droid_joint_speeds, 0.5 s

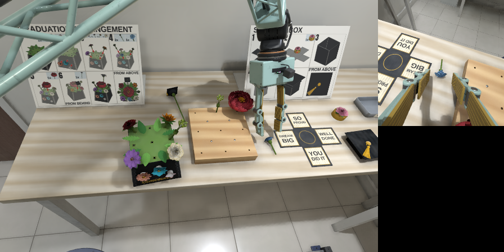R joints 4 70 66 -31 65 -43, 917 -227 61, -29 -45 -85, -84 54 0, 63. Torso joints 244. Base. Camera 340 -270 671, 50 35 -80, 63 -77 6

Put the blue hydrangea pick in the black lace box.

[0.03, 0.04, 0.04, -0.03, -0.08, 0.02, 0.64, 0.000, 0.000, 0.000, 0.000]
